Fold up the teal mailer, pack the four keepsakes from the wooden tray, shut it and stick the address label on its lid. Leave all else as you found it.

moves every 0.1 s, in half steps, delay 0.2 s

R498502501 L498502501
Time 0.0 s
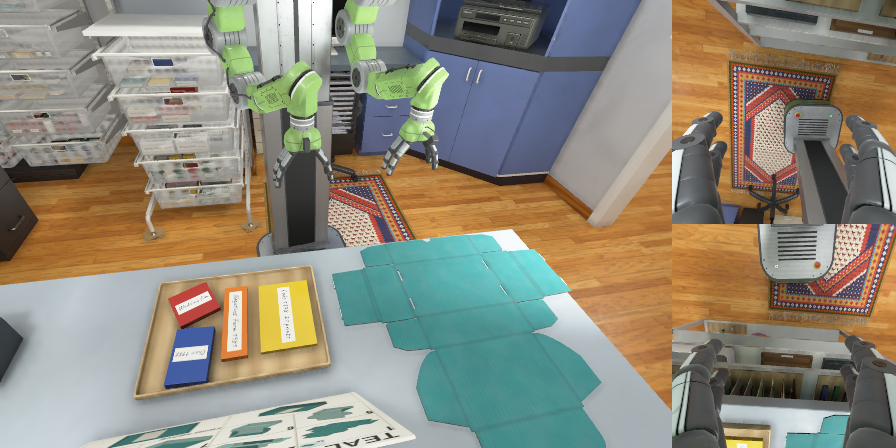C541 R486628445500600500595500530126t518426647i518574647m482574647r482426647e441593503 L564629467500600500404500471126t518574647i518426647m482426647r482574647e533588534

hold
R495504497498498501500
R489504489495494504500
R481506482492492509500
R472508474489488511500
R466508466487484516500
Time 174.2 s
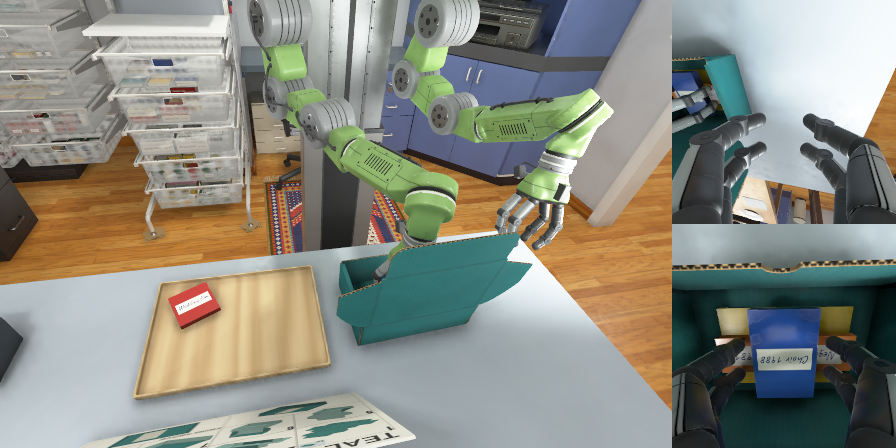C541 R545642359500600500597500524086t519451646i518553647m482553647r482446647e501579422 L605616376484595472597520512039t518527647i518473646m482472646r482527647e581585458

R456426496i500497500r500504500
R423448489
R398476486
R388494484
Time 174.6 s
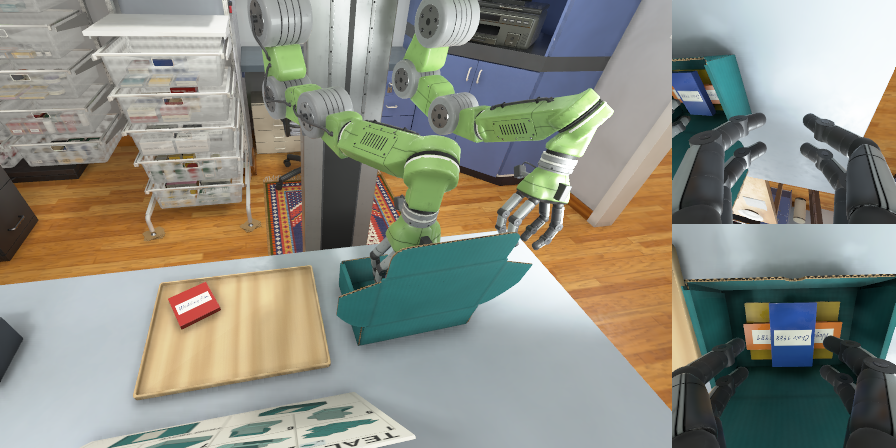C541 R540626358501600500597499524083t519451646i518550647m482549647r482450647e499573423 L605616376484595472597520512039t518527647i518473646m482472646r482527647e581585458

R384504482501496502500
R384504479501492502500
R387502479500488503500
R388502484498486501500t500498500i500502500m500502500r500499500
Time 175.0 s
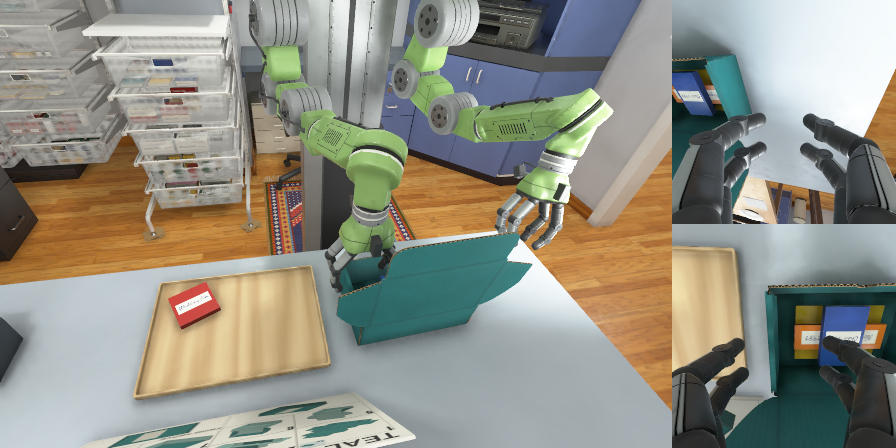C541 R518624354501600500597499526082t519451646i518549647m482549647r482450647e489574425 L605616376484595472597520512039t518527647i518473646m482472646r482527647e581585458

R387504489498486501500
R384508495501484502500
R384506502501484502500r500499500
R385502506498484501500
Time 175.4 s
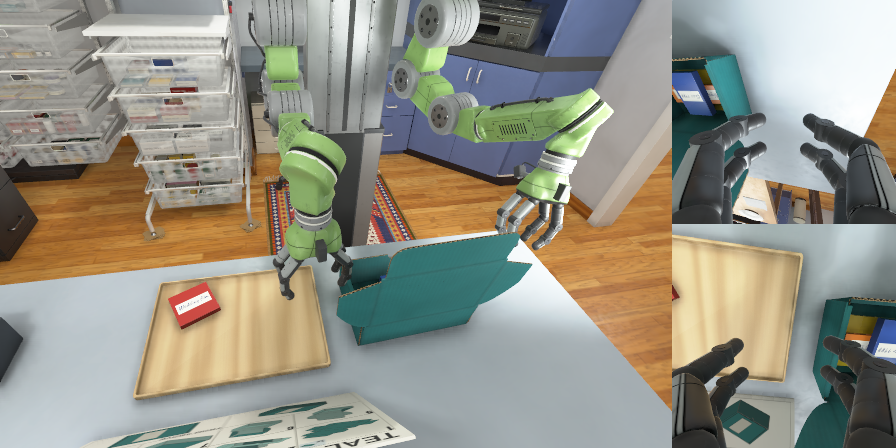C541 R494624350501600500594499535085t519449646i518550647m482550647r482450647e481576426 L605616376484595472597520512039t518527647i518473646m482472646r482527647e581585458

R385504509498484501500
R387506508501484502500t500498500i500503500m500503500r500497500
R387506508501484502500
R384504507500484503500
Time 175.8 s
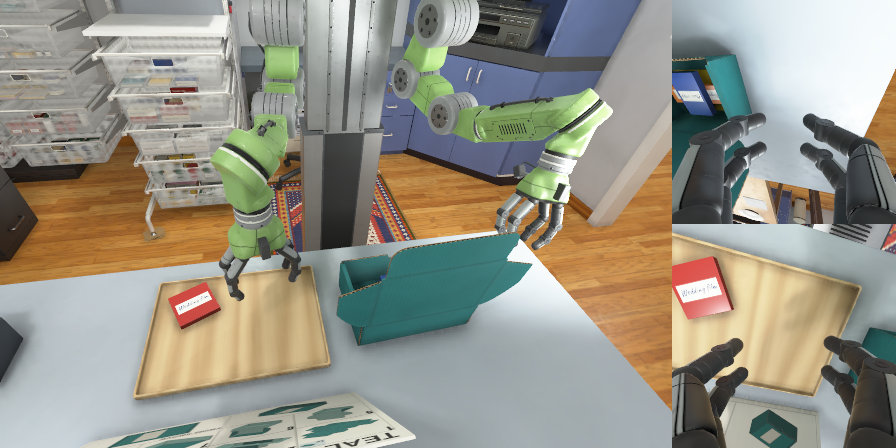C541 R471625351501600500589499546086t519449646i518551647m482551647r482449647e472578428 L605616376484595472597520512039t518527647i518473646m482472646r482527647e581585458

R383506510498484501500
R390510513498486501500
R408534509500488503500
R430556504500492503500
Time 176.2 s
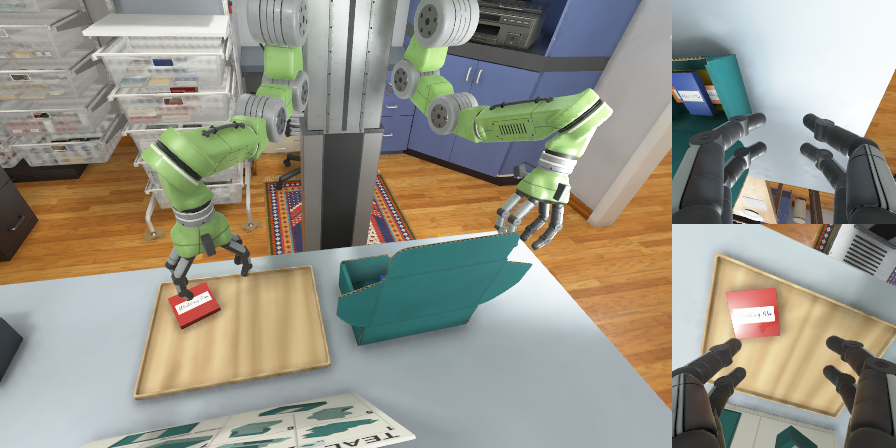C541 R447626353501600500583499556090t519447646i518553647m482553647r482447647e465580427 L605616376484595472597520512039t518527647i518473646m482472646r482527647e581585458

R460544501
R487518500498498501500
hold
hold
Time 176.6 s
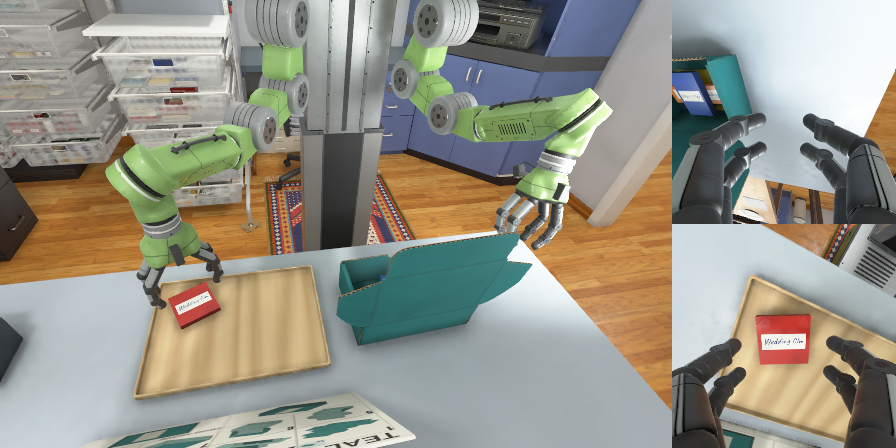C541 R434634353501600500580499560090t519447646i518553647m482553647r482447647e459584426 L604616376484595472597520512039t518527647i518473646m482472646r482527647e581585458

hold
hold
R501502502
R504502502
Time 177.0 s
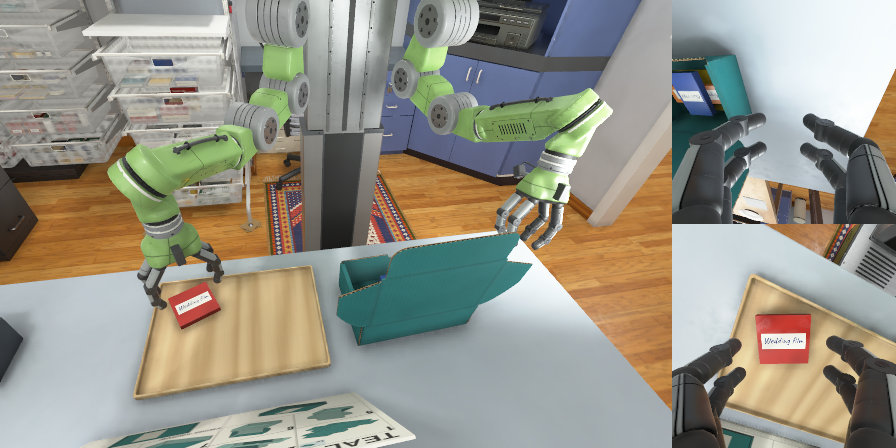C541 R435634354500600500579500561090t519447646i518553647m482553647r482447647e459585426 L605616376484595472597520512039t518527647i518473646m482472646r482527647e581585458

hold
hold
R500500503
hold
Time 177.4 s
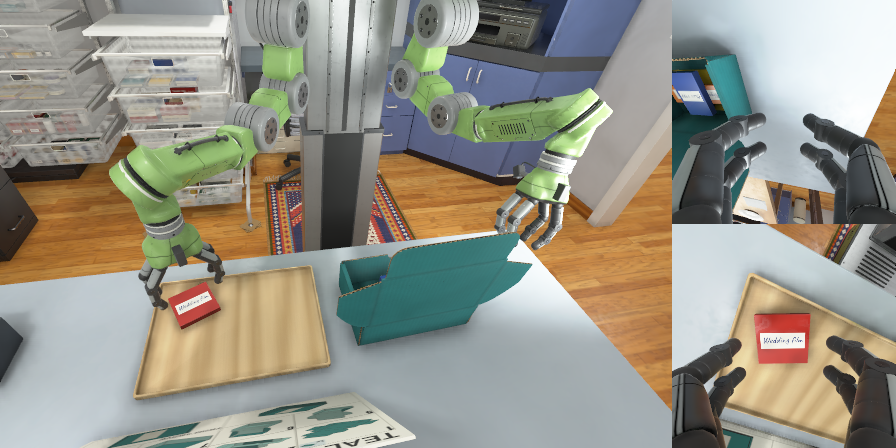C541 R435634354500600500579500561090t519447646i518553647m482553647r482447647e459585426 L605616376484595472597520512039t518527647i518473646m482472646r482527647e581585458

R498514501t500497500i500503500m500503500r500497500
R497536500500502500500
R497550500
R500548500
R501538502
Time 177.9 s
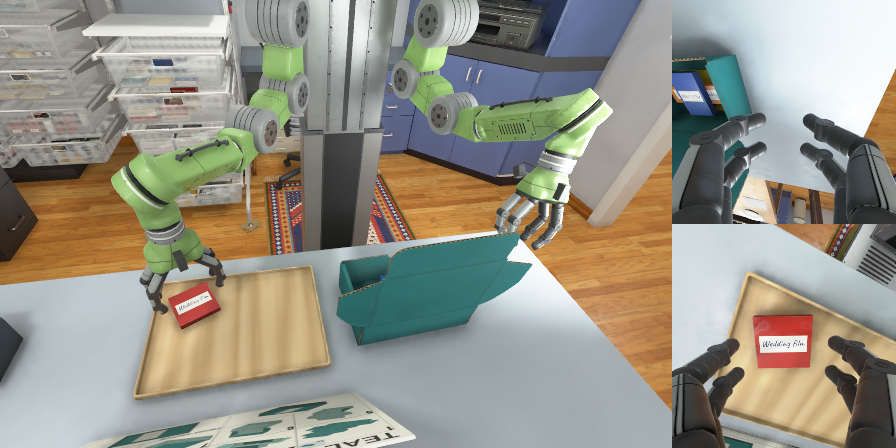C541 R435639353501600501580499560095t519445646i518556647m482556647r482445647e459586426 L605616376484595472597520512039t518527647i518473646m482472646r482527647e581585458

R501532504
R500528503
R500526503
R501518502
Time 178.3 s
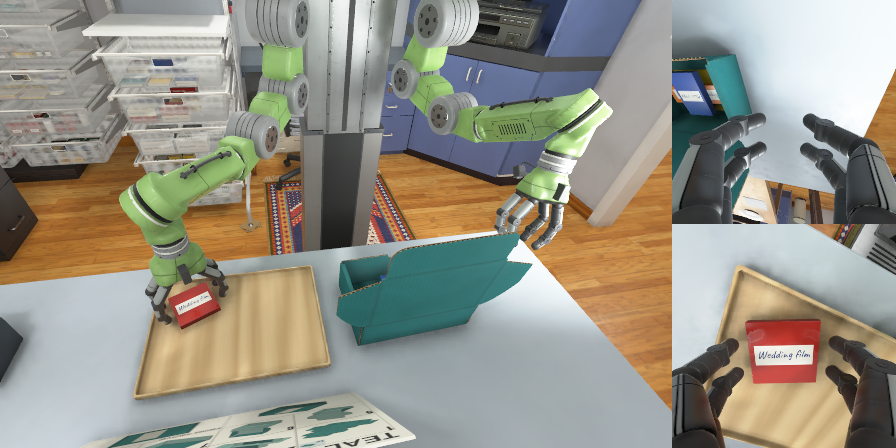C541 R435646353501600501580499560096t519444646i518556647m482556647r482444647e459590426 L605616376484595472597520512039t518527647i518473646m482472646r482527647e581585458

R501510502
hold
hold
Rt500508500i500495500m500495500r500505500
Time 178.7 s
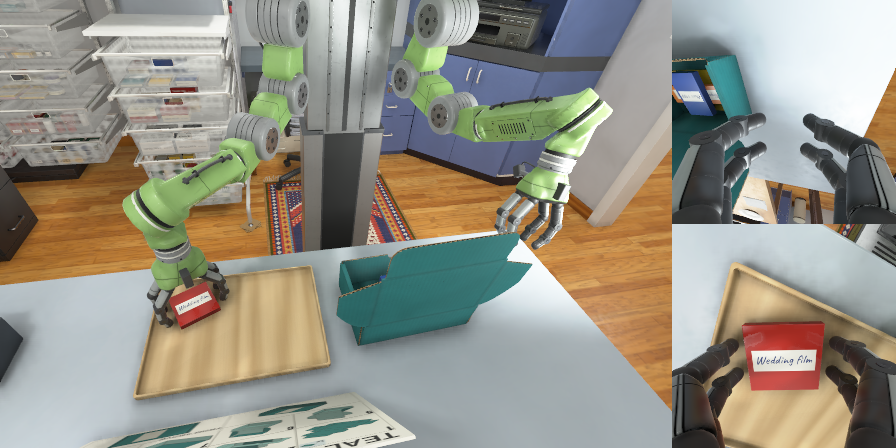C541 R435649353500600500580500560096t519444646i518556647m482556647r482444647e459591426 L605616376484595472597520512039t518527647i518473646m482472646r482527647e581585458

Rt500513500i500489500m500489500r500511500
Rt500512500i500488500m500488500r500512500
Ri500488500m500488500r500512500
Rt500492500i500499500m500499500r500501500
Rt500502500i500486500m500487500r500511500
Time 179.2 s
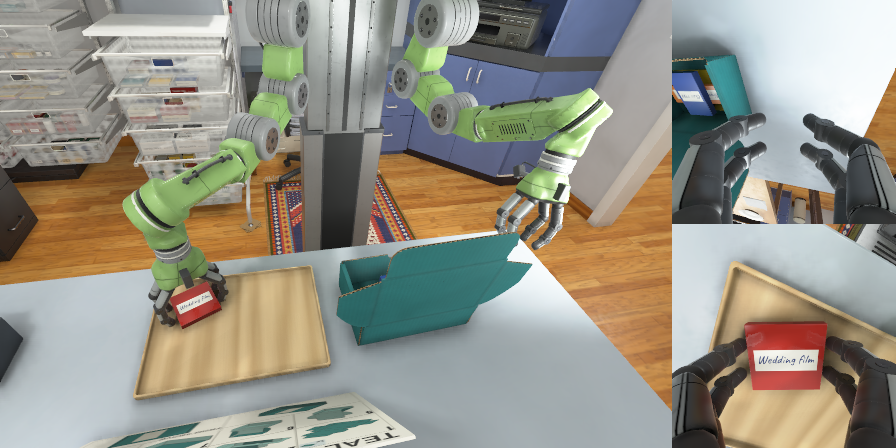C541 R435649353501600500580500560080t519455646i518551646m482550646r482450646e459591426 L605616376484595472597520512039t518527647i518473646m482472646r482527647e581585458

Rt500514499i500473498m500474498r500524498
Rt500522498i500463494m500463494r500536494
hold
Rm500466494
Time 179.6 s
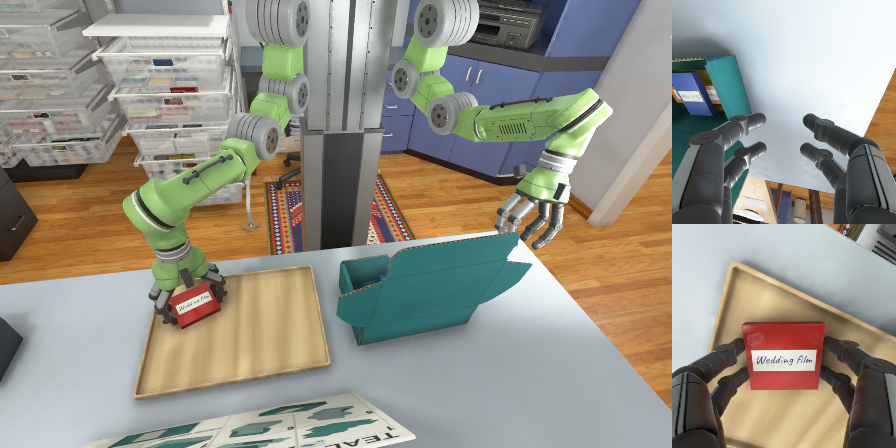C541 R435648353501600500580499560077t519453647i518547646m482546646r482453646e459591426 L605616376484595472597520512039t518527647i518473646m482472646r482527647e581585458

R500504503m500467494
R500496503
R500486503
R500476500
R501460502
R500442503
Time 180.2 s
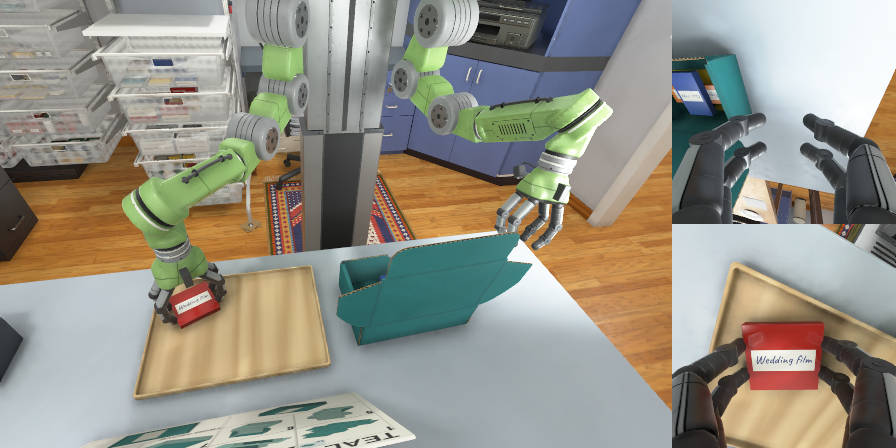C541 R435647353501600500580499560076t519454647i518546646m482545647r482453646e460590426 L605616375484595472597520512039t518527647i518473646m482472646r482527647e581585458

R505424503
R512410503
R536418500500504500500
R566446494500508500500
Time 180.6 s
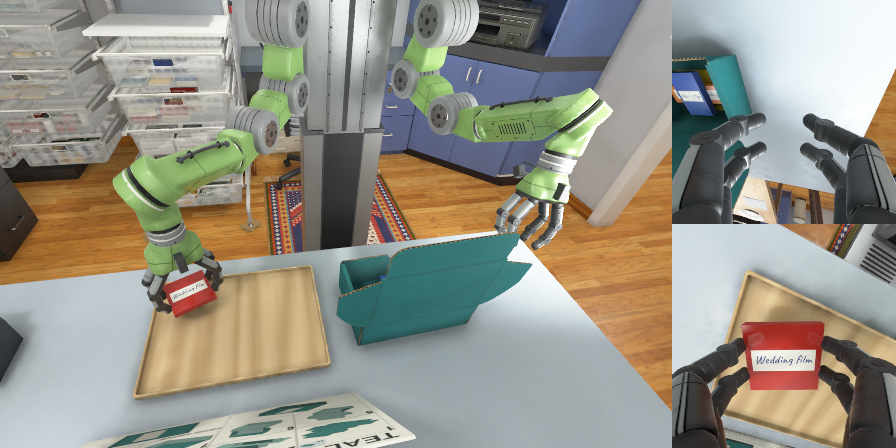C541 R435636353500600500580500560076t519454647i518546646m482545647r482453646e459586426 L605616376484595472597520512039t518527647i518473646m482472646r482527647e581585458

R593474493502510499500
R605492494502512499500
R606500496502514499500
R607506497502516499500
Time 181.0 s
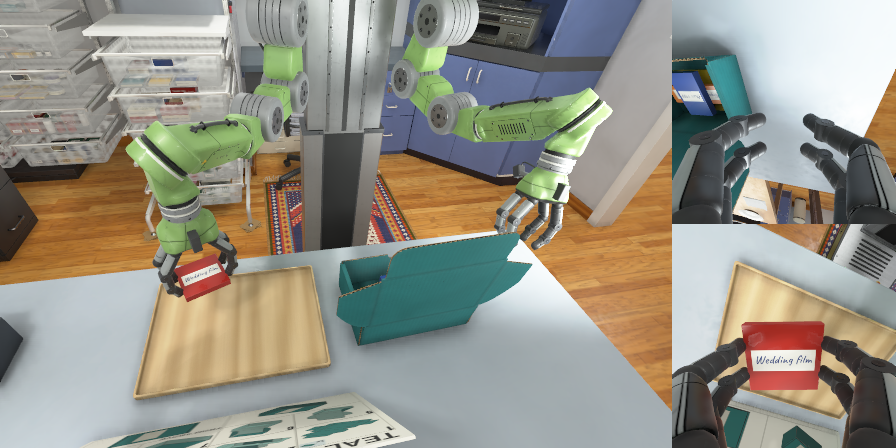C541 R447624352500600499583500556076t519454647i518546646m482545647r482453646e464579426 L605616376484595472597520512039t518527647i518473646m482472646r482527647e581585458

R607504497500516500500
R606502498499514498500
R604502500500514497500
R604502500500514497500
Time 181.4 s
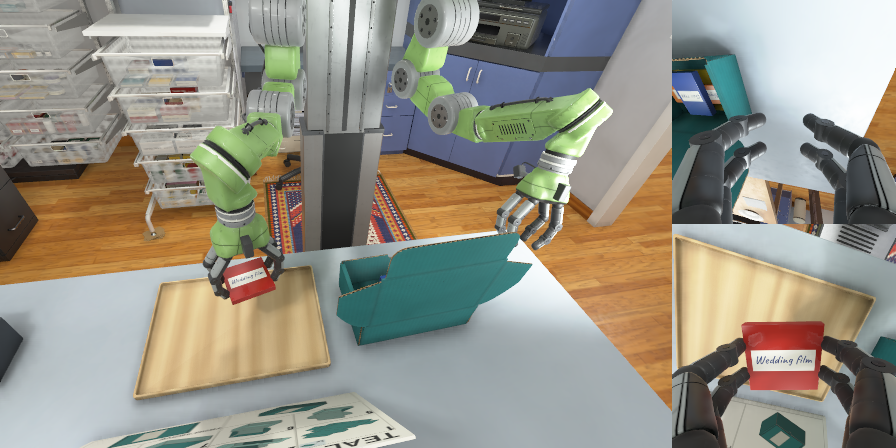C541 R469624351499600500588501547076t519454647i518546646m482545647r482453646e471577427 L605616376484595472597520512039t518527647i518473646m482472646r482527647e581585458

R605502504500514500500
R605500507500514500500
R603500511499516498500
R603500518500516497500
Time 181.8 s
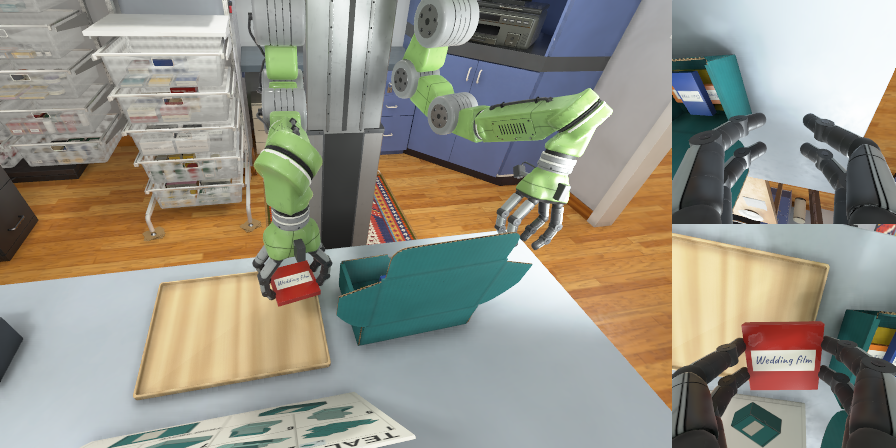C541 R491624350499600500593500538076t519454647i518546646m482545647r482453646e479575426 L605616376484595472597520512039t518527647i518473646m482472646r482527647e581585458

R603502521500514497500
R603502521499510498500
R604502520499508498500
R604502520
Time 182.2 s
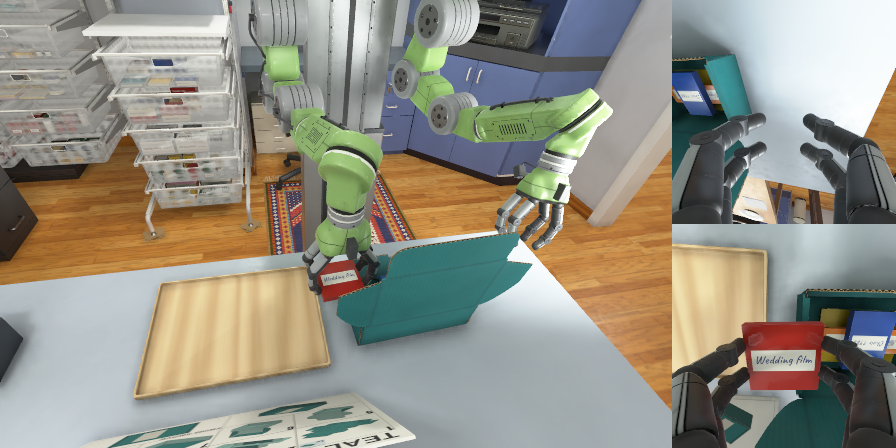C541 R510624353500600500596500528076t519454647i518546646m482545647r482453646e486572425 L605616376484595472597520512039t518527647i518473646m482472646r482527647e581585458

R603504521
R602504519
R579504517
R539502510
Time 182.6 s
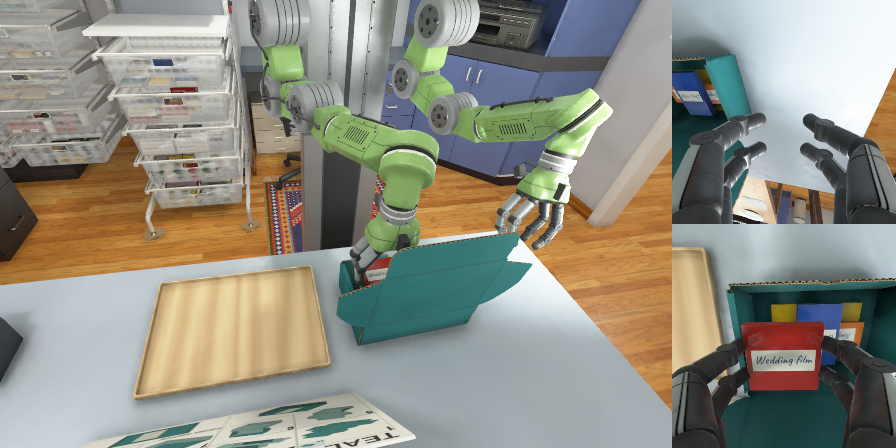C541 R532624356500600500597500524076t519454647i518546646m482545647r482453646e496570424 L605616376484595472597520512039t518527647i518473646m482472646r482527647e581585458

hold
R496500501
hold
hold
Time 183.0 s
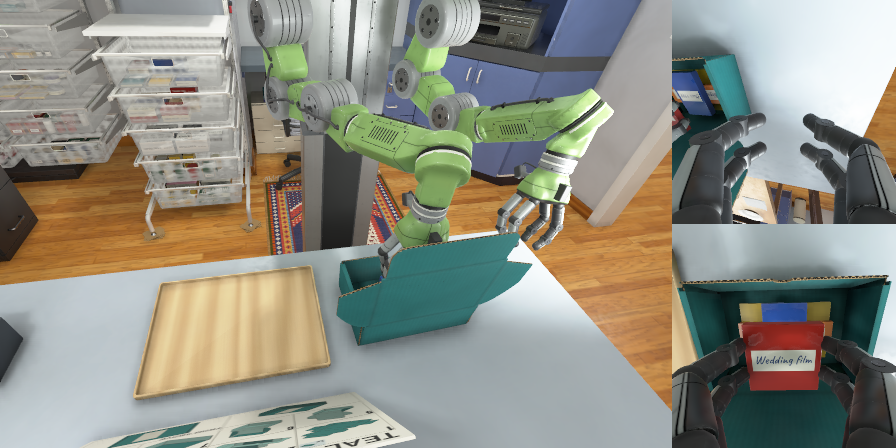C541 R545625359500600500597500524076t519454647i518546646m482545647r482453646e501569422 L605616376484595472597520512039t518527647i518473646m482472646r482527647e581585458

hold
hold
R496500501
hold
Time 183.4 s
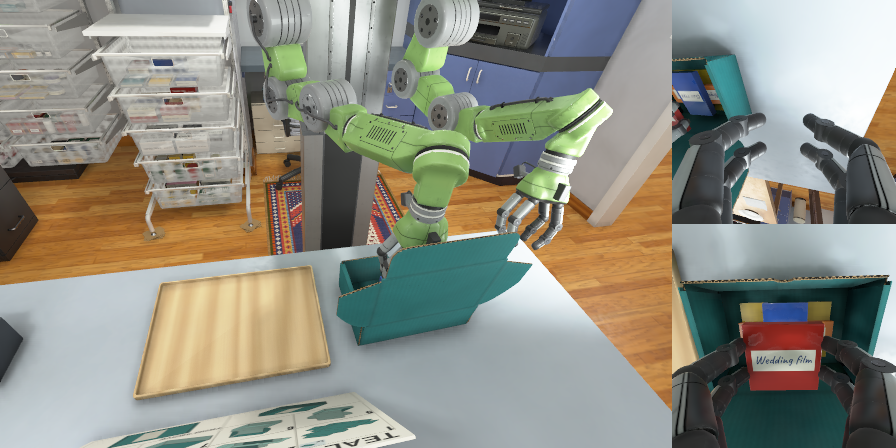C541 R545625358500600500597500524076t519454647i518546646m482545647r482453646e501569422 L605616376484595472597520512039t518527647i518473646m482472646r482527647e581585458

hold
hold
hold
R501520502
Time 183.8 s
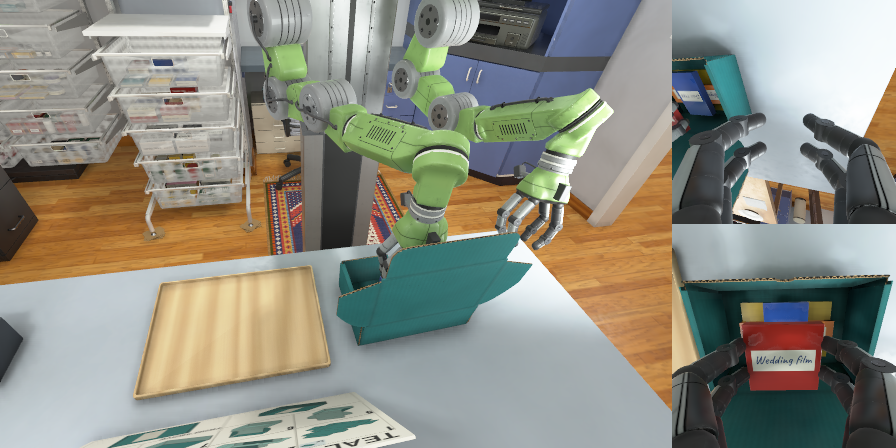C541 R545625358500600500597500524076t519454647i518546646m482545647r482453646e501569422 L605616376484595472597520512039t518527647i518473646m482472646r482527647e581585458

R504540502500498500500
R501556502
R500558503
R497550502
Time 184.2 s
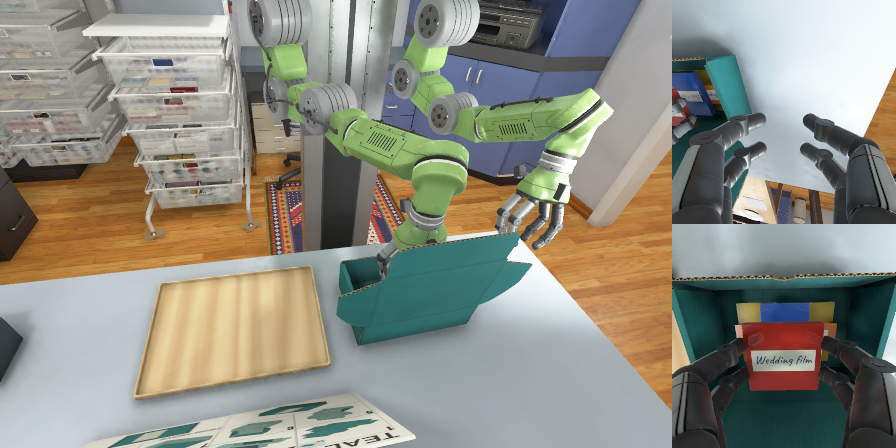C541 R545630358500600500597500525076t519454647i518546646m482545647r482453646e501571422 L605616376484595472597520512039t518527647i518473646m482472646r482527647e581585458

R498534501
R498524501
R498522501t500515499i500475497m500475497r500527497
R498514501t500505500i500491500m500491500r500509500
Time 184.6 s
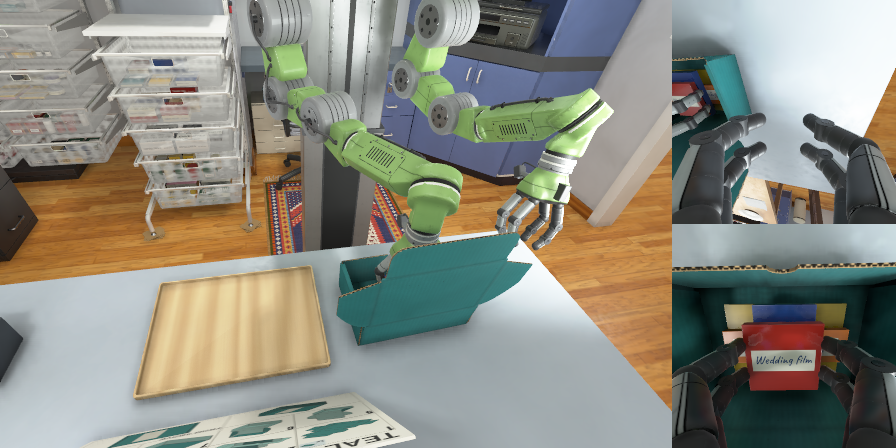C541 R545639358500600500597500525076t519454647i518546646m482545647r482453646e501575422 L605616376484595472597520512039t518527647i518473646m482472646r482527647e581585458

Rt500499500i500501500m500501500r500499500
Rt500499500i500501500m500501500r500499500
Rt500499500i500502500m500502500r500499500
R498506501t500498500i500502500m500502500r500499500
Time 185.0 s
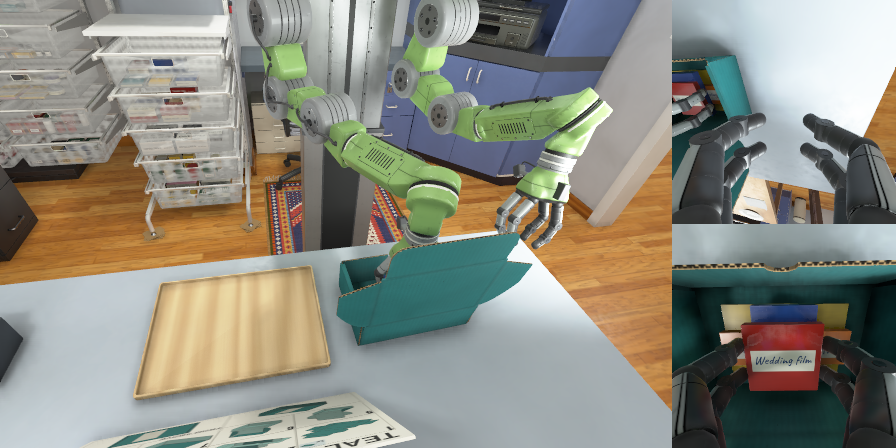C541 R546640358500600500597500525079t519452647i518547646m482547647r482451646e501576422 L605616376484595472597520512039t518527647i518473646m482472646r482527647e581585458

Rt500495500i500506500m500506500r500495500
Rt500493500i500507500m500507500r500493500
Rt500495500r500495500
Rt500498500
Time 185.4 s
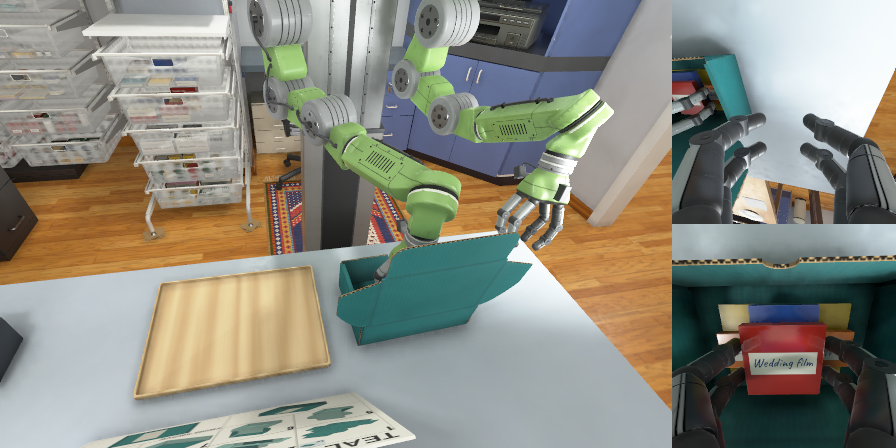C541 R546642358500600500597500525087t519448647i518551646m482551647r482448646e501577422 L605616376484595472597520512039t518527647i518473646m482472646r482527647e581585458

Ri500501500
hold
R497498500
R496478501
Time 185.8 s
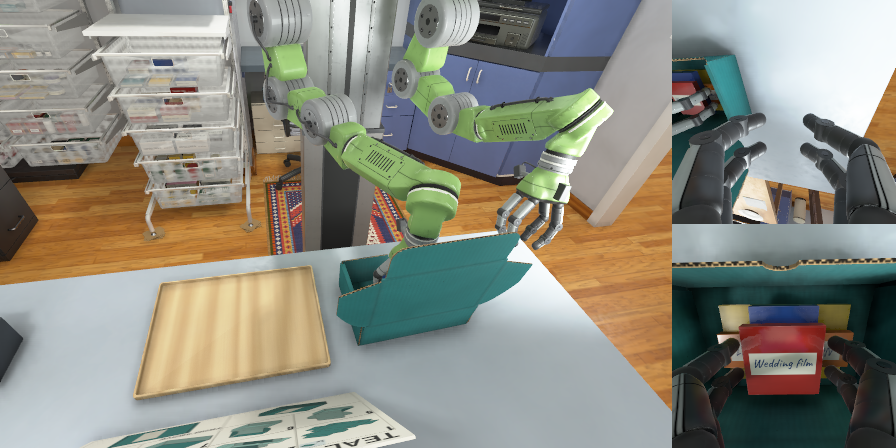C541 R546641358500600500597500525094t519445647i518555646m482555647r482445646e501577422 L605616376484595472597520512039t518527647i518473646m482472646r482527647e581585458

R494454499
R496440501
R497440500
R500462500
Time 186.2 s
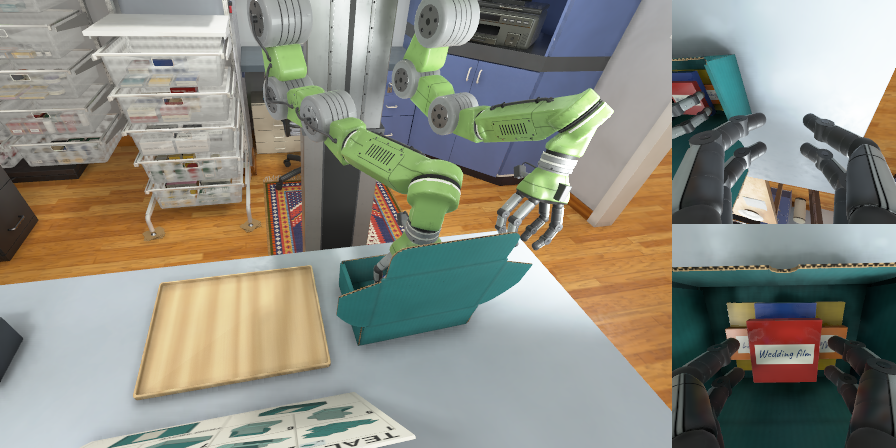C541 R545635358500600500597500525094t519445647i518555646m482555647r482445646e501575422 L605616376484595472597520512039t518527647i518473646m482472646r482527647e581585458

hold
R498500501
hold
hold
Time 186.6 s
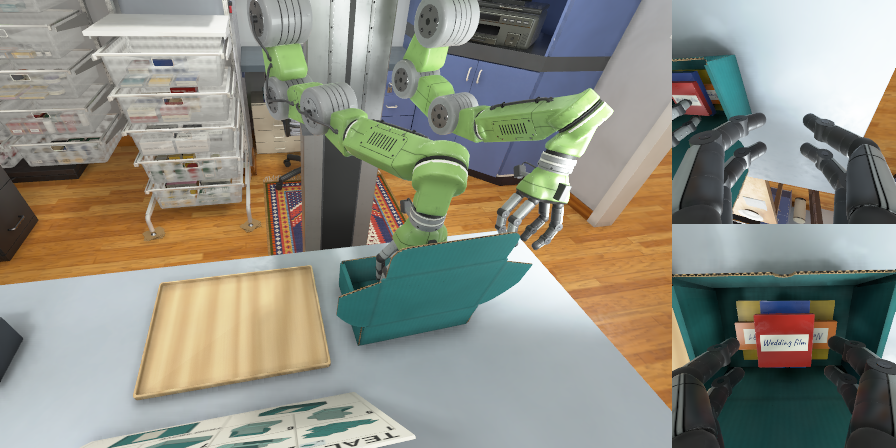C541 R545629358500600500597500525094t519445647i518555646m482555647r482445646e501570422 L605616376484595472597520512039t518527647i518473646m482472646r482527647e581585458

hold
R497496502 L497496502
R497484502e500482497 L498484501e500482497
R498468501e500466497 L498468501e502464496
R498454501e500452497 L498452501e502452496
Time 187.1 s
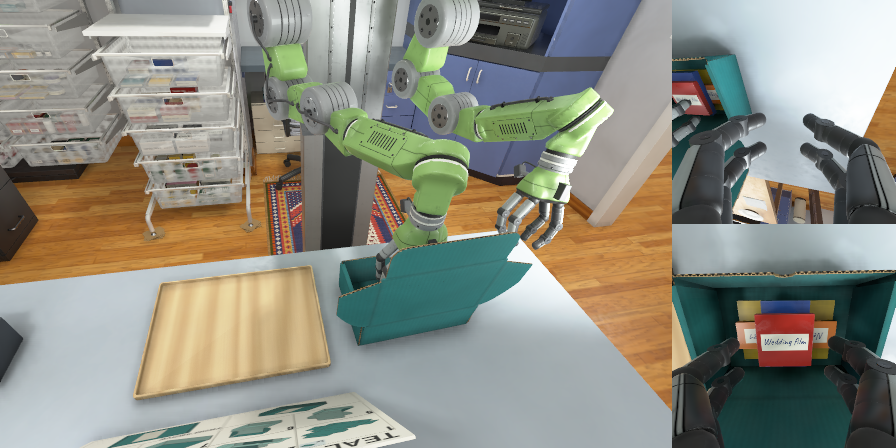C541 R545628357500600500597500525094t519445647i518555646m482555647r482445646e501570422 L605616376484595472597520512039t518527647i518473646m482472646r482527647e581584458

R498448504e500448497 L497446502e502448496
R498450504e500448497 L497450502e502448496
R498454501e500450497 L498454504e500450497
R498464501e500456497 L498464504e502456499
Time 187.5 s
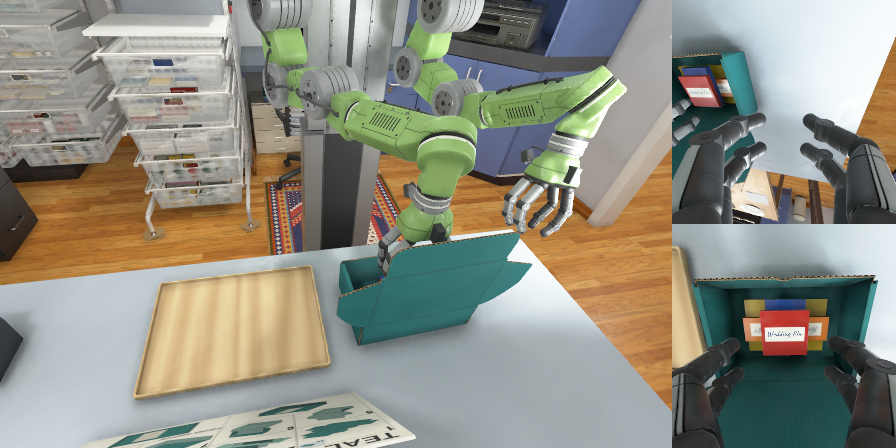C541 R545618358500600500597500525094t519445647i518555646m482555647r482445646e501562422 L605605375484595472597520512039t518527647i518473646m482472646r482527647e581576458

R498476501e500468497 L498478501e502468499
R497494502
hold
hold
